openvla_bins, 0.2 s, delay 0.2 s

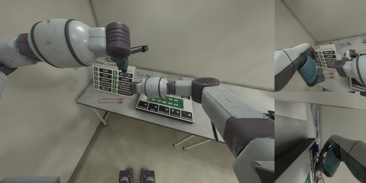R 137 -57 917, 80 27 53, -7 -84 53, 0, tips 24 44 133, 27 69 136, 9 56 79. L -83 -112 546, 0 63 78, 34 73 -59, 9, tips 24 -37 133, 26 -80 135, 8 -54 93. Base. Head 0 51. Camera 740, 0 -63 -78

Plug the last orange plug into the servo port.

127 125 124 128 128 128 0 128 128 128 128 130 128 128 128 128 128 128 128 128 128 128 21 128 128 128 128 128 128 128 128 128 128 128 128 128 128
